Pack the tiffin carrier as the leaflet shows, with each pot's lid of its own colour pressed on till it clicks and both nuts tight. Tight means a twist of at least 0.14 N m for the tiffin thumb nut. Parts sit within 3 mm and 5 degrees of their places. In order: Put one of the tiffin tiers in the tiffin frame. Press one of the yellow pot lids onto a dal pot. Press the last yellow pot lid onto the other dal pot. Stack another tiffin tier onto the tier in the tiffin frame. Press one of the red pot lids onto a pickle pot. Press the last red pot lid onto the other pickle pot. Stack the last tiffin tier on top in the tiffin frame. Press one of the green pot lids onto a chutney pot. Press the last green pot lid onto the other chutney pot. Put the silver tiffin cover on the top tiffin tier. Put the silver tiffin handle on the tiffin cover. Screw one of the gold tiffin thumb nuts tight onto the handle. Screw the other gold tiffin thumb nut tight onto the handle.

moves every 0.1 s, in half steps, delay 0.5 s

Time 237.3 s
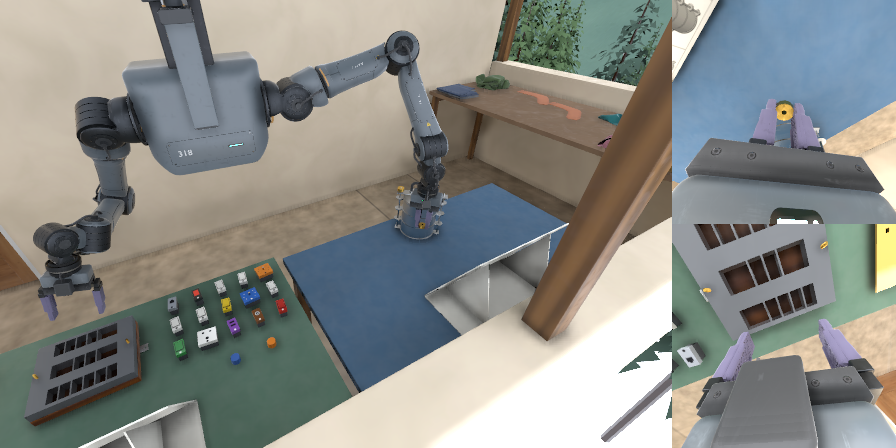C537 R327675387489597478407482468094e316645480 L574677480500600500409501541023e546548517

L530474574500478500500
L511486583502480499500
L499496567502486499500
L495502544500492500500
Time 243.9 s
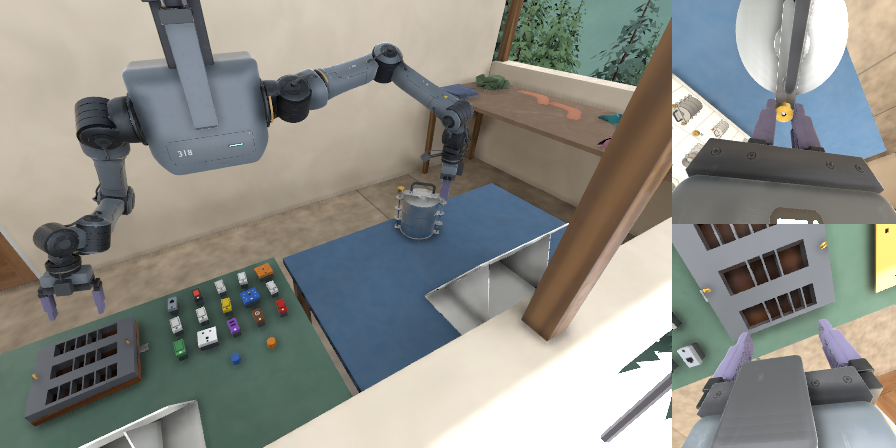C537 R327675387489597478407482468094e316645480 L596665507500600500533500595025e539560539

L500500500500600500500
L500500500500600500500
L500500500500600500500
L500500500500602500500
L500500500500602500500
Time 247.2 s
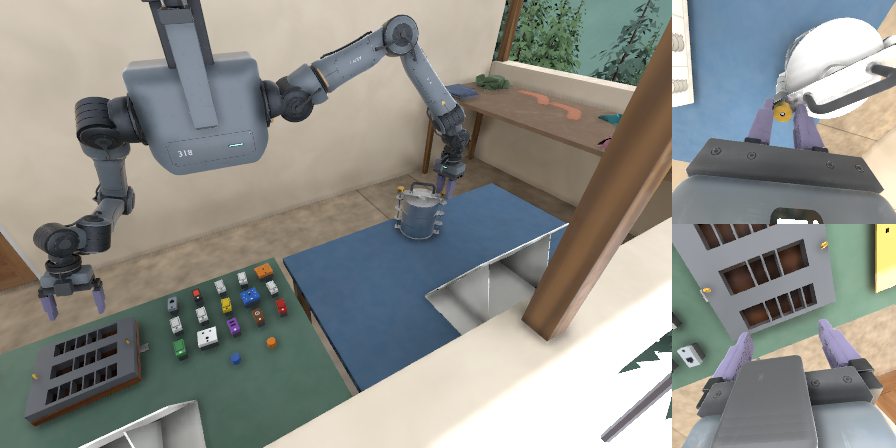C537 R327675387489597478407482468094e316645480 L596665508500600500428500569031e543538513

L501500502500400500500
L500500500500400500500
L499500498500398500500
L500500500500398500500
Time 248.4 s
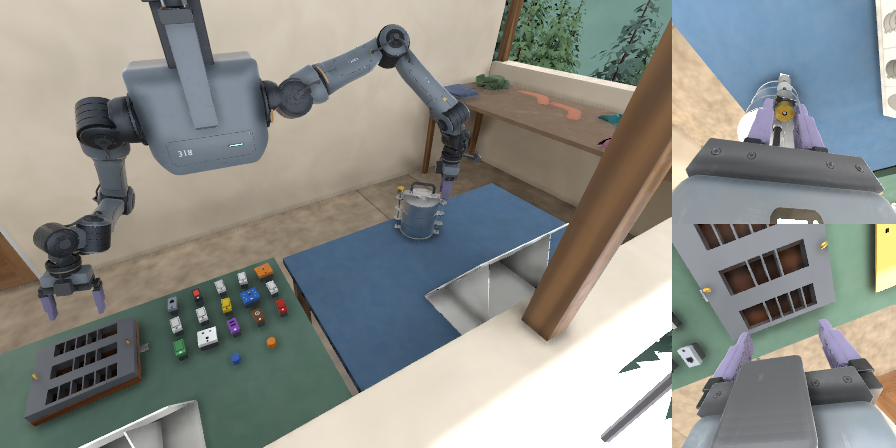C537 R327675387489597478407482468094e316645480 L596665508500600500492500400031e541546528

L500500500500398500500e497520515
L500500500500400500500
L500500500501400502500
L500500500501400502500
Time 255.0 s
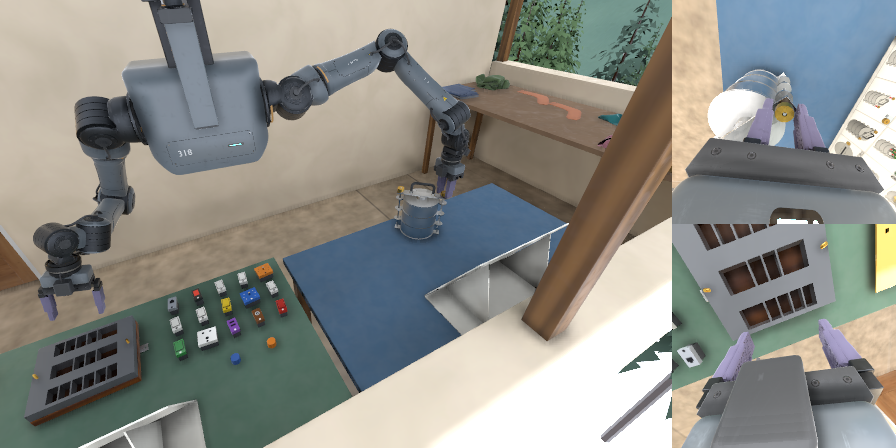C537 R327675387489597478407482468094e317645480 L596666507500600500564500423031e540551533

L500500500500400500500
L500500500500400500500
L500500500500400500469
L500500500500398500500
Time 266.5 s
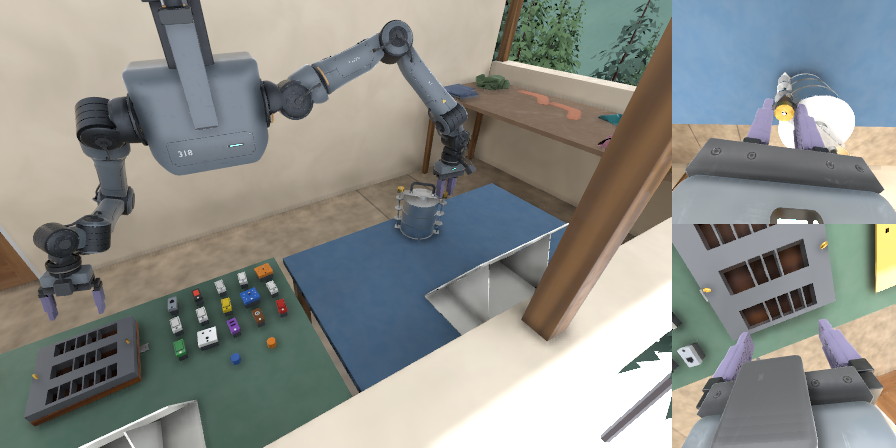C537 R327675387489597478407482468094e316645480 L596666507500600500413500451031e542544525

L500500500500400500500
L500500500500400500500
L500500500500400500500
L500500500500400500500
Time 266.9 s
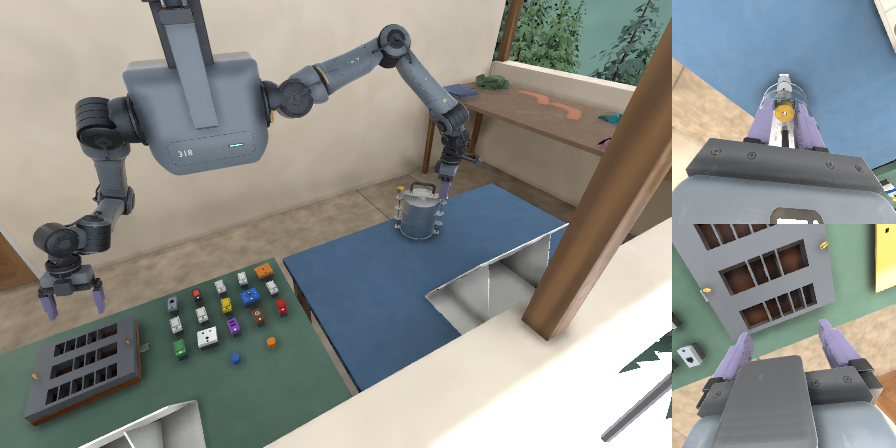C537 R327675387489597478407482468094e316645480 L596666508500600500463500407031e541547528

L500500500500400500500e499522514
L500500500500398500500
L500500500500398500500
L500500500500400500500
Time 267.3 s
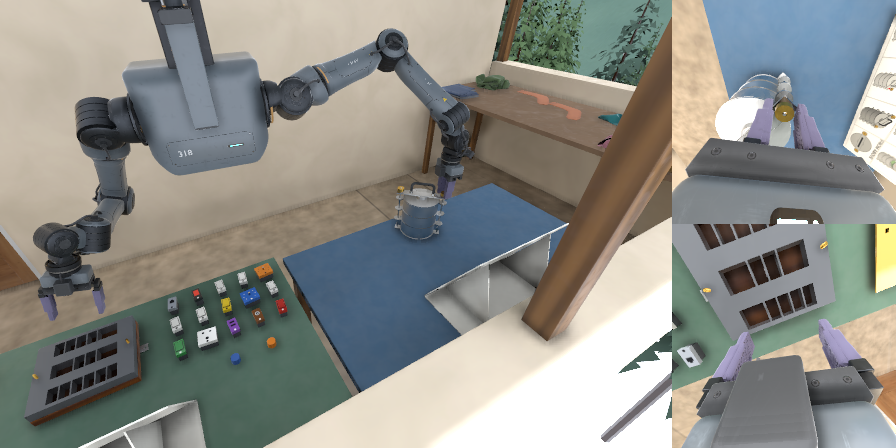C537 R327675387489597478407482468094e316645480 L596666508500600500548500412031e541551532

L500500500498400501500
L500500500498400501500
L500500500500400500500
L500498500500400500469
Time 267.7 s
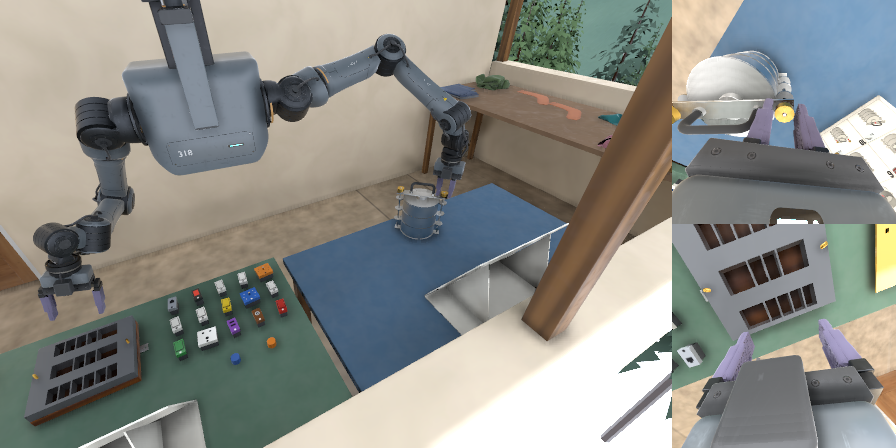C537 R327675387489597478407482468094e316645480 L596666507500600500593500463031e540554535

L500498500501400502500
L500500500500406500500
L500502500500442500500
L500500500500480500500
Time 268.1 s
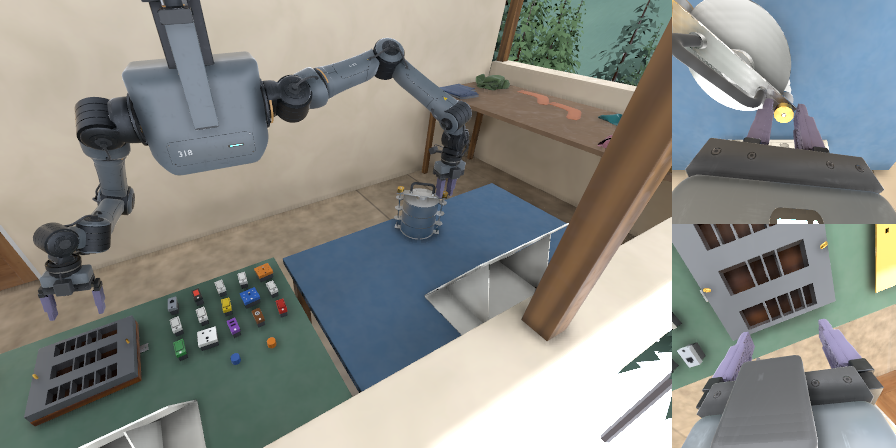C537 R327675388489597478407482468094e316645480 L596666507500600500588500547031e540557537

hold
hold
hold
hold
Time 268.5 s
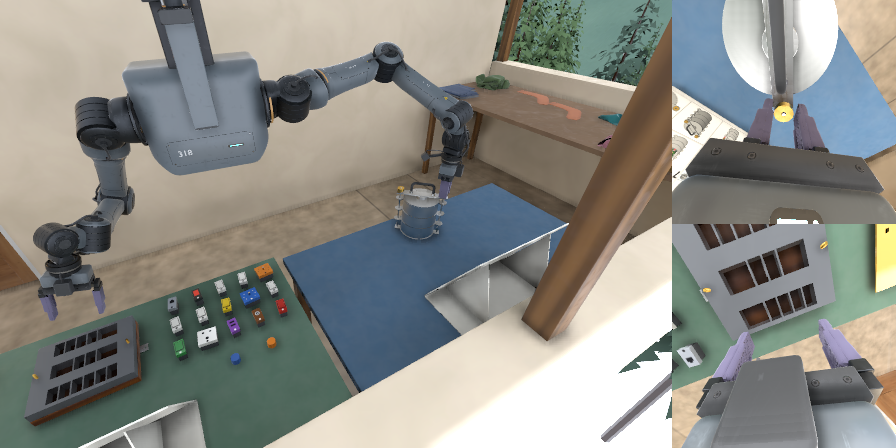C537 R327675387489597478407482468094e316645480 L596666507500600500541500591031e539559538

L500500500500546500508e500500500
L500500500500592500500
L500500500500606500500
L500500500500608500500
L500500500500608500500
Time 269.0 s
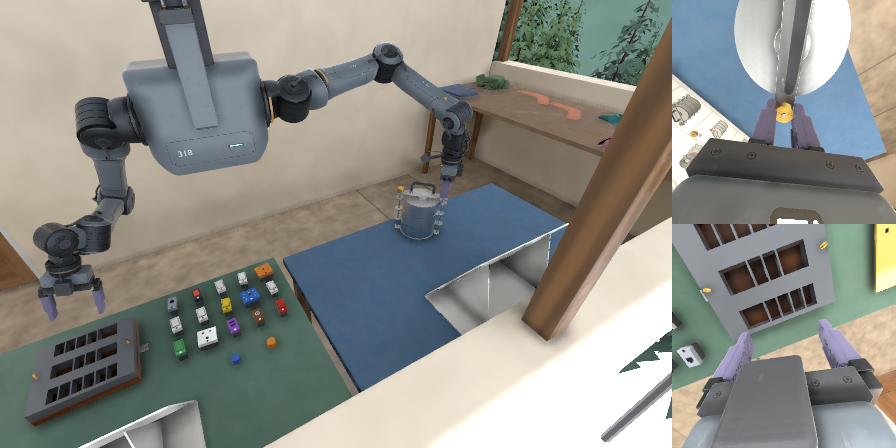C537 R327675387489597478407482468094e316645480 L596666507500600500533500595024e539560538

L499500498500608500500
L499500498500608500500
L499500498500608500500e502490493
L499500498500608500500
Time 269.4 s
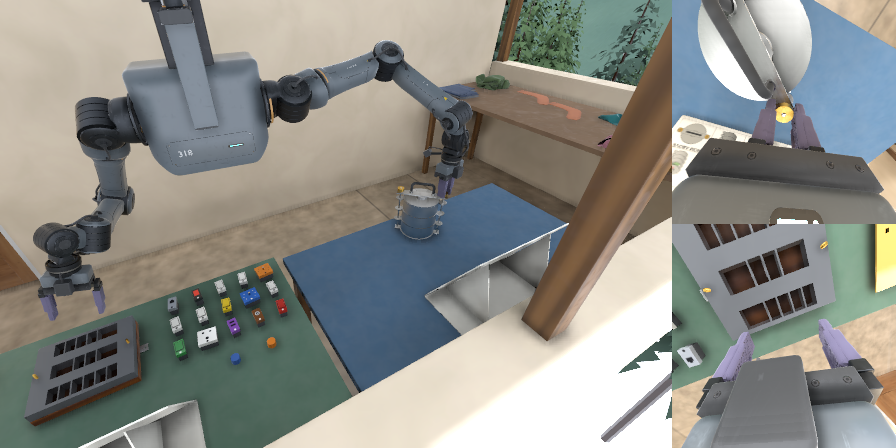C537 R327675387489597478407482468094e316645480 L596666508500600500589500546025e540557537

L497500500500606500500
L497500500500606500500
L497500500500608500500
L498500501500608500500
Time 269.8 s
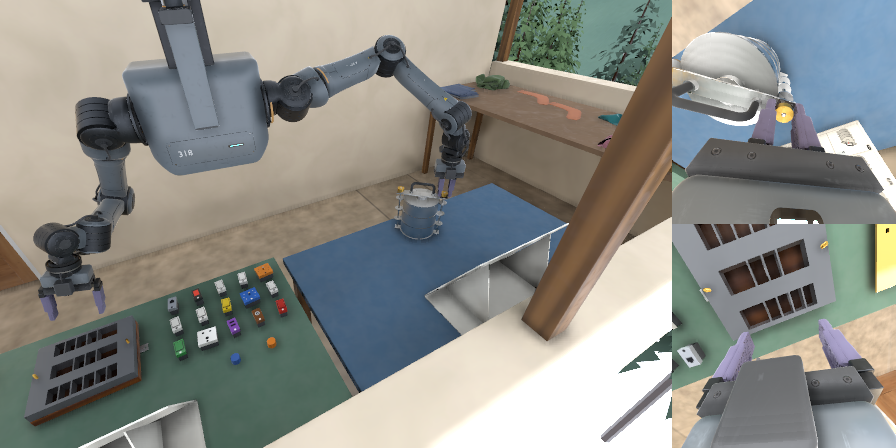C537 R327675387489597478407482468094e316645480 L596666508500600500594500465025e540554535

L497500503500608500500
L497500503500608500500
L497500503501606502500
L497500503501606502500e503488485
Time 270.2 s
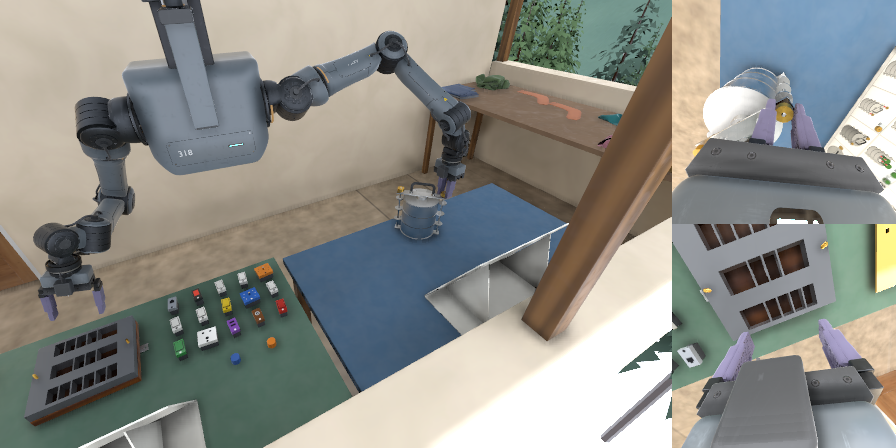C537 R327675387489597478407482468094e316645480 L596666507500600500547500412025e541551532

L497500503500608500500
L497500503500608500500
L498500501502608499492
L500500500502608499500
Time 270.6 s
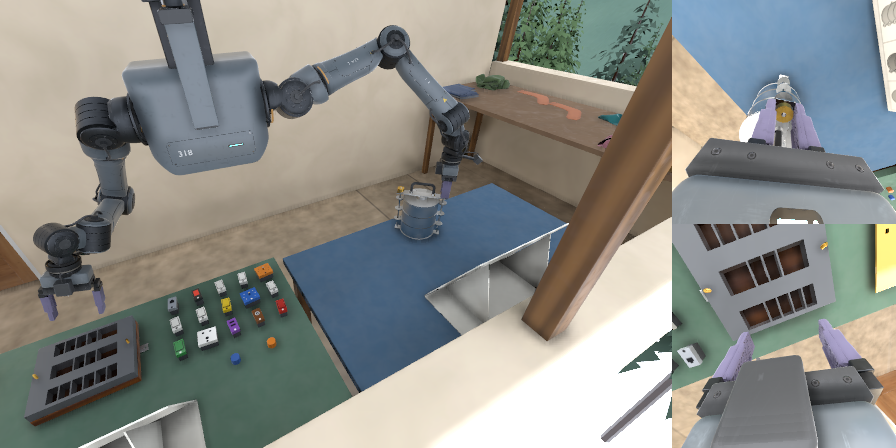C537 R327675387489597478407482468094e316645480 L596666507500600500456500410025e542546527

L500502500500604500504
L500502500498584501500
L499502498500566500504
L499500498500558500500
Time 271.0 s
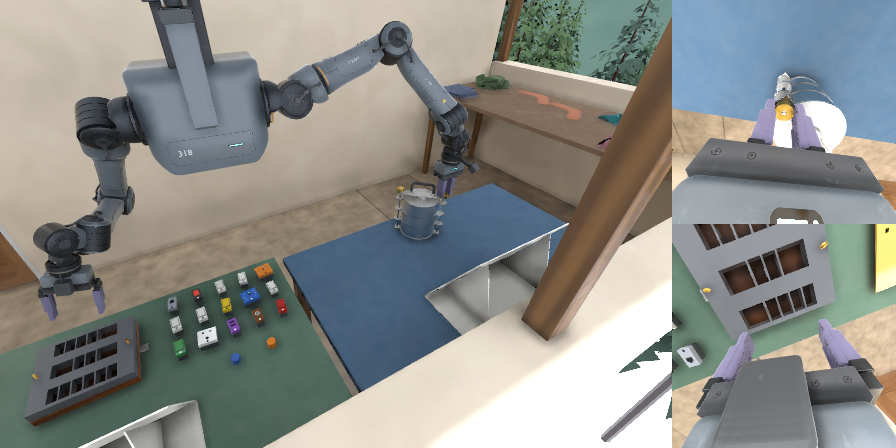C537 R327675388489597478407482468094e316645480 L596666508500600500404500471025e542543523

L497500500500556500500
L498500501500556500500
L498500501501552502500
L498500501501530502504
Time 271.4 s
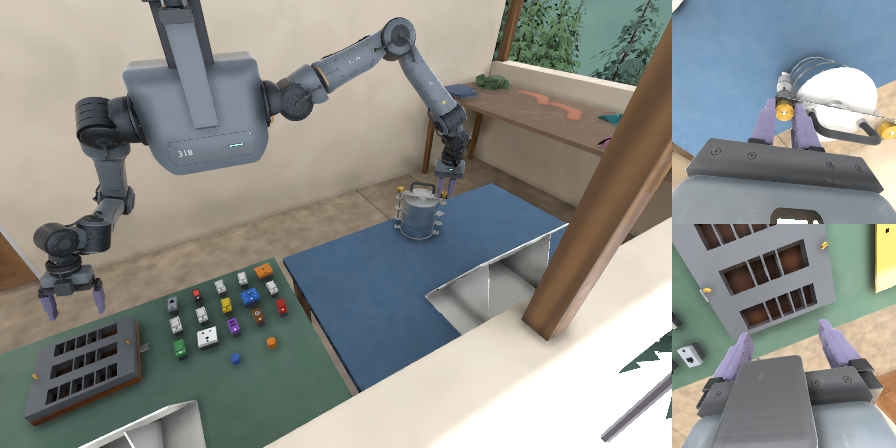C537 R327675387489597478407482468094e316645480 L596666508500600500405500530025e543540518

hold
L498500501500502500500
hold
hold
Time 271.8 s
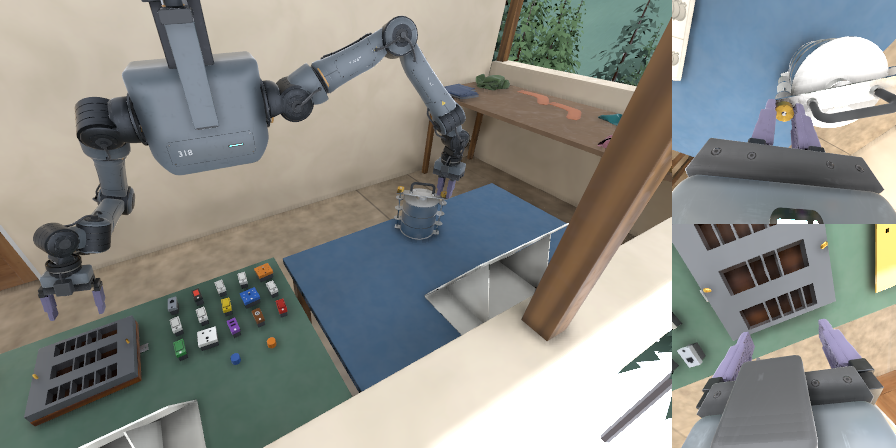C537 R327675387489597478407482468094e316645480 L596666507500600500426500567024e543539514

hold
hold
L498500501500530500500e502500499
L498500501500554500500
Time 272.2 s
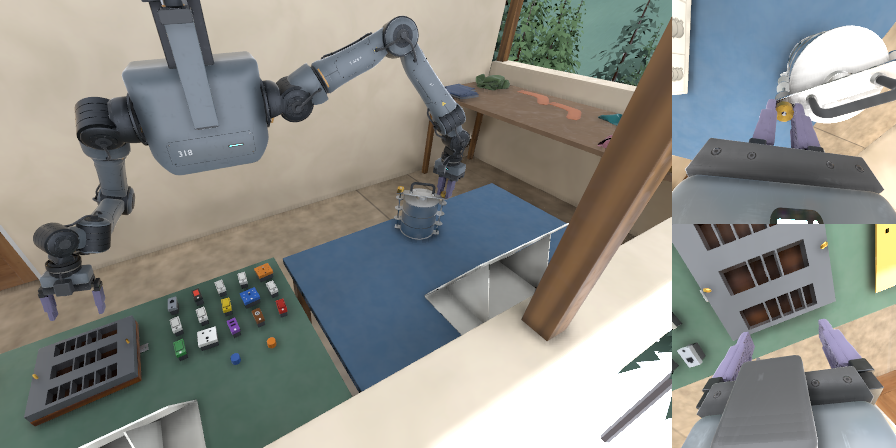C537 R327675387489597478407482468094e316645480 L596666507500600500432500573023e544538513

L498500501500538500500e503496479
L498500504500514500500
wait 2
L498500501500500500500
hold
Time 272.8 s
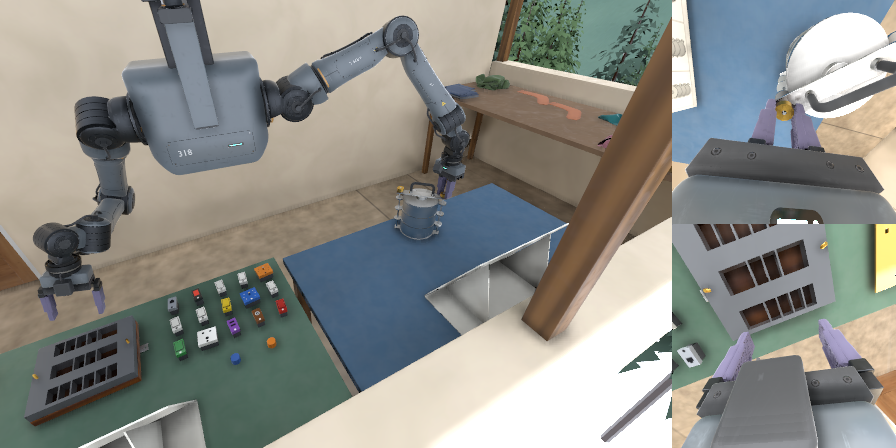C537 R327675387489597478407482468094e317645480 L596666507500600500448500585025e544538512

hold
hold
L500500500
hold
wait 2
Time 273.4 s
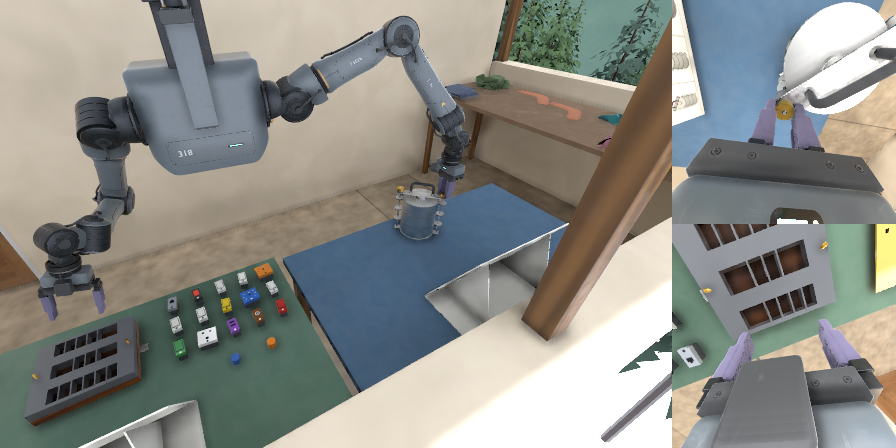C537 R327675387489597478407482468094e316645480 L596666507501600500453501588025e544538510

L498500501500500500514
L500500500500500500507
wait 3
L500500500
hold
hold
L498482501e495484488
L501464504501500502500e490472477
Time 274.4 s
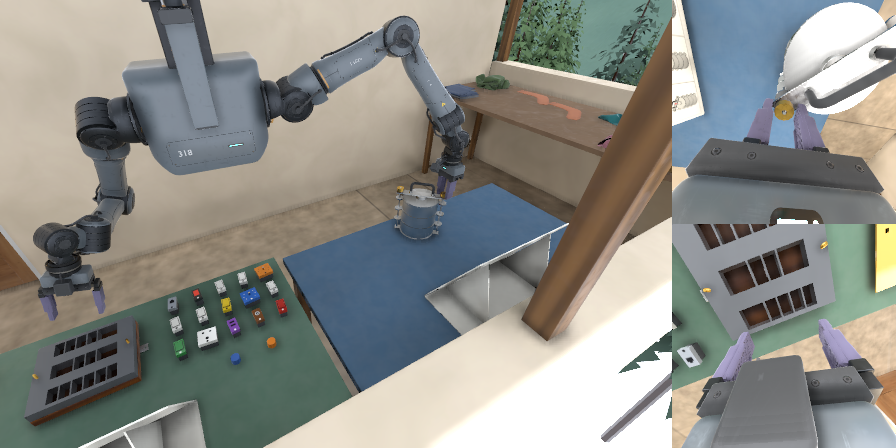C537 R327675387489597478407482468094e316645480 L596666507500600500453501588032e544538510

L512460505e491476481
L525466507e496486483
L547466518e505502475
L568468523500500500540e513520478
L579466527500500500540e518532487
L576468527500500500540e519538497
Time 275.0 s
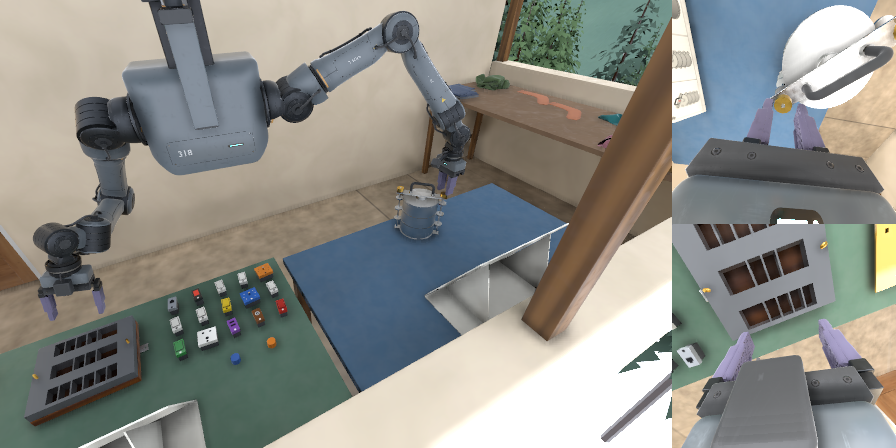C537 R327676387489597478407482468094e316645480 L597661508500600500453500588032e543534508

L558476521500502500540e514532504
L535486512499500498540e510522502
L515494505499500498531e504510502
hold
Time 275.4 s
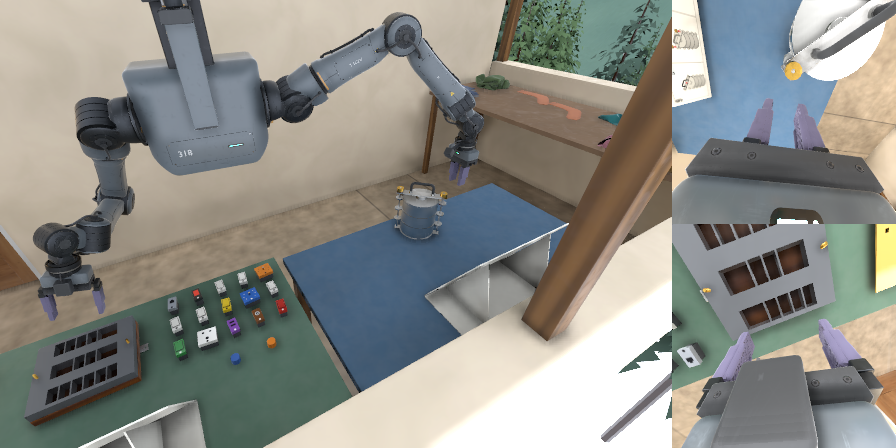C537 R327675387489597478407482468094e316645480 L611653512500600500453500588034e545537503

hold
hold
hold
L501500502
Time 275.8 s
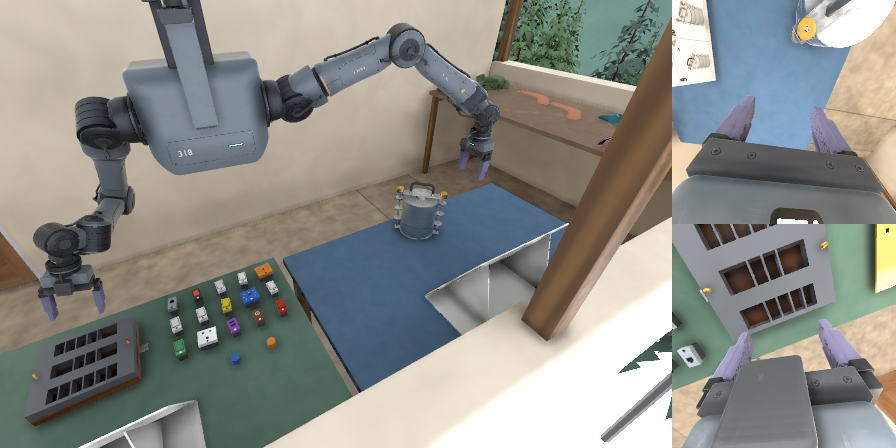C537 R327676387489597478407482468094e316645480 L620649516500600500453500588092e547542503

hold
L500500500
hold
hold
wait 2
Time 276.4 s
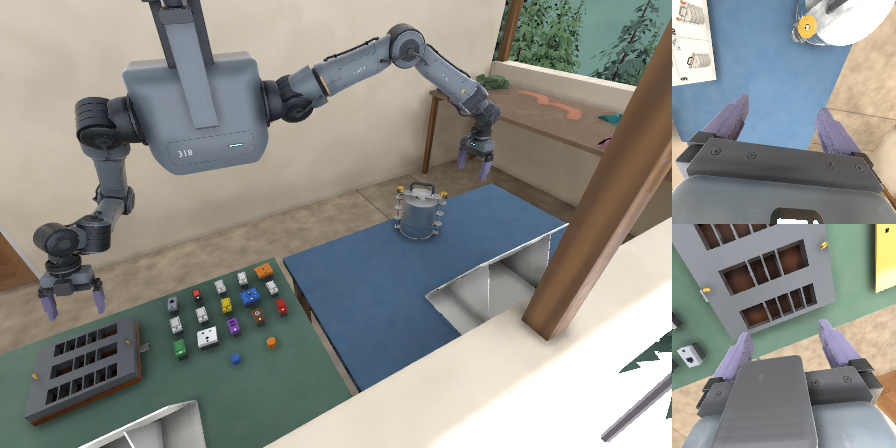C537 R327675387489597478407482468094e316645480 L620649516500600500454500589094e547542503

hold
hold
hold
hold
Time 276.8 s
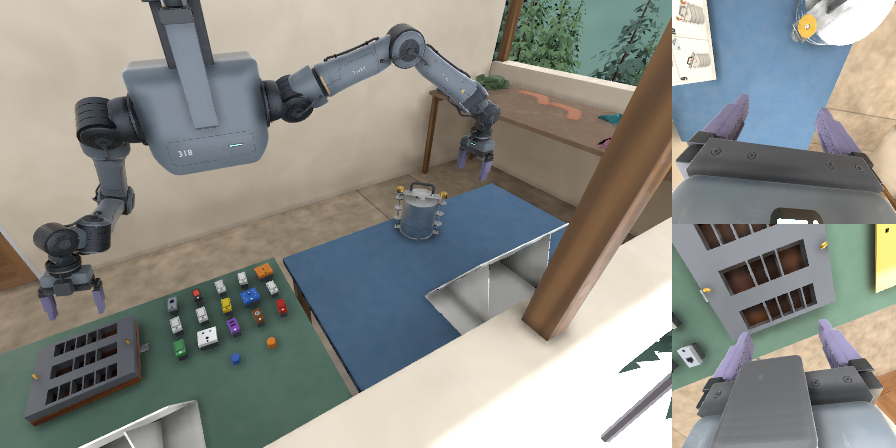C537 R327675387489597478407482468094e316645480 L620649516500600500454500589094e547542503

hold
hold
hold
hold
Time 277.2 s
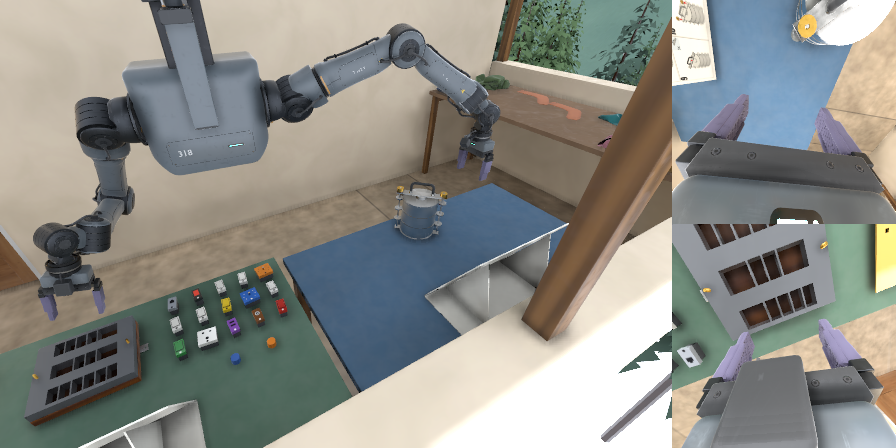C537 R327675387489597478407482468094e316645480 L620649516500600500454500589094e547542503

done
